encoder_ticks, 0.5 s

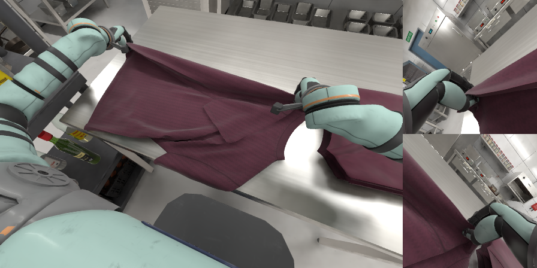R joints 68 46 -59 122 57 -111 116, 535 -86 57, 24 0 -97, 97 0 24, 0, tips 13 37 102, 17 49 105, 5 48 105. L joints 24 74 -8 92 55 -53 56, 599 529 63, 32 10 -94, -90 -29 -33, 0, tips 16 -34 103, 19 -47 105, 8 -45 105. Torso joints 179. Base. Head 22 52. Camera 170 29 455, 39 23 -89, 37 -93 -8
2819,2568,1381,3434,2698,782,3371,0,13,37,102,17,49,105,5,48,105,2323,2895,1955,3089,2674,1444,2683,0,16,-34,103,19,-47,105,8,-45,105,179,0,0,2048,2298,2640

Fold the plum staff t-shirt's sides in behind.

2819,2569,1382,3440,2700,775,3376,0,17,63,86,17,27,94,4,37,99,2315,2899,1961,3095,2674,1445,2687,0,18,-63,86,16,-26,93,4,-35,99,180,60,0,2047,2298,2640
